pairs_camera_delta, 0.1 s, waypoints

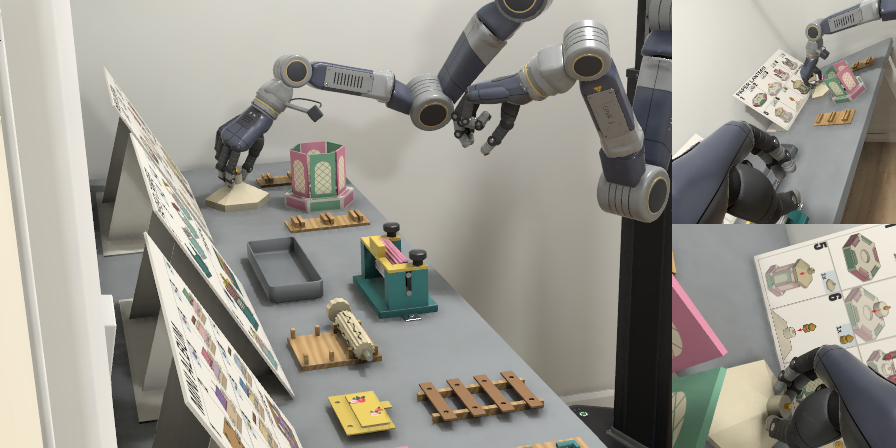R -198 -94 2216, -24 83 50, -64 25 -73, 21, tips 15 28 125, 24 68 126, 6 61 126, -10 40 66, -22 39 59. L 224 -129 1766, -26 85 46, 82 44 -37, 16, tips 15 -31 125, 23 -63 126, 7 -62 125, -10 -40 66, -21 -39 59. Base. Camera 630, -4 -95 -30

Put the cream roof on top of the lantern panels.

R: position x=+0 y=-7 z=-2 rotation rx=+0.0 ry=+0.0 rz=+0.1 grip=-20 thumb thumb_x=+2 thumb_y=+20 thumb_z=-6 index index_x=-1 index_y=-8 index_z=-2 middle middle_x=+0 middle_y=-7 middle_z=-4 ring ring_x=+0 ring_y=+0 ring_z=-2 little little_x=+1 little_y=+0 little_z=-2 | L: position x=-1 y=+1 z=+0 rotation rx=+0.0 ry=+0.1 rz=-0.2 grip=+1 thumb thumb_x=+0 thumb_y=+0 thumb_z=+0 index index_x=+0 index_y=+0 index_z=+0 middle middle_x=+0 middle_y=+0 middle_z=+0 ring ring_x=+0 ring_y=+0 ring_z=+0 little little_x=+1 little_y=+0 little_z=-1 | base forward=+0 left=+0 turn_left=+0.0
